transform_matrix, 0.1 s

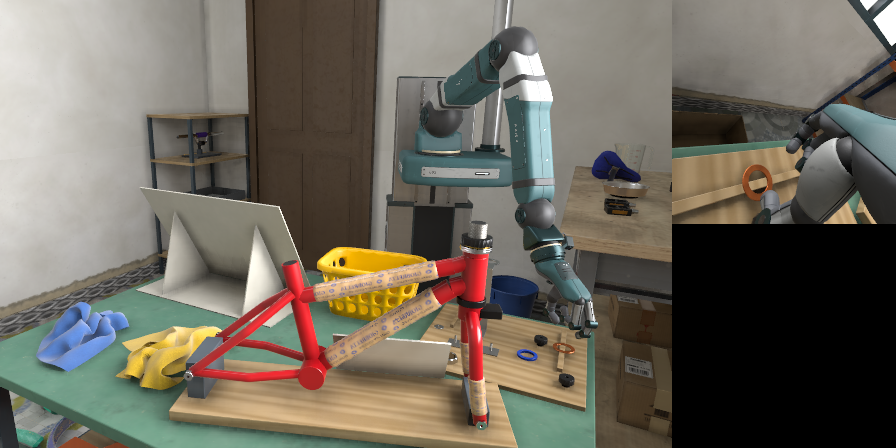R 580 193 797, 0 0 -100, 95 32 0, 32, tips 16 15 111, 16 80 112, 6 44 74. Base. Camera 1470 -212 1234, -97 -6 -26, -6 100 2
matrix: -0.323 0.946 -0.003 0.580 0.946 0.323 -0.002 0.193 -0.001 -0.003 -1.000 0.797; gripper: 0.032; thumb: 0.016 0.015 0.111; index: 0.016 0.080 0.112; middle: 0.006 0.044 0.074
base: 0.000 0.000 0.000

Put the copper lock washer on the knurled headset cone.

gripper: 0.029; thumb: 0.015 0.017 0.110; index: 0.016 0.075 0.108; middle: 0.006 0.044 0.073
